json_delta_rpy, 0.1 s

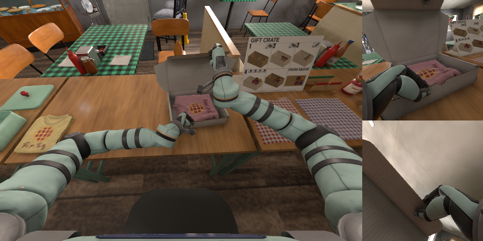R 635 -121 300, 94 6 -34, 34 2 94, 0, tips 13 32 105, 18 44 106, 4 45 106. L 468 -53 60, 20 -62 -76, -98 -15 -14, 0, tips 13 -33 104, 17 -43 106, 4 -43 105. Base. Head 0 47. Camera 145 0 542, 57 0 -82, 0 -100 0

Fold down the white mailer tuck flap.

{"right": {"rotation": {"roll": 0.0, "pitch": -0.2, "yaw": 0.0}}, "left": {"position": {"x": -1.9, "y": 1.2, "z": 0.0}, "rotation": {"roll": 0.0, "pitch": 0.0, "yaw": -0.4}}}
